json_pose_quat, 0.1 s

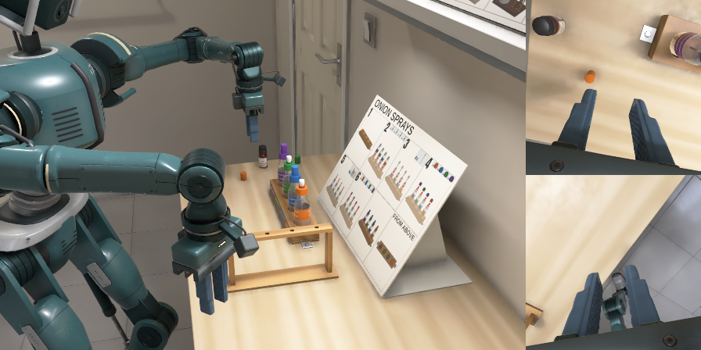R 564 -362 1018, 0 0 -100, -26 -97 0, 24. L 389 333 996, 0 0 -100, 50 -87 0, 34. Base. Camera 878 -1020 1575, -29 85 -44, 95 31 -4
{"right": {"position": [0.564, -0.362, 1.018], "rotation": [0.000, -0.991, 0.131, 0.000], "gripper": 0.024}, "left": {"position": [0.389, 0.333, 0.996], "rotation": [0.000, -0.966, -0.258, -0.003], "gripper": 0.034}, "base": [0.000, 0.000, 0.000]}

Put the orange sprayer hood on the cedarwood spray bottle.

{"right": {"rotation": [0.000, -0.991, 0.131, -0.001]}, "left": {"position": [0.361, 0.347, 0.958], "rotation": [0.000, -0.966, -0.258, 0.000]}}
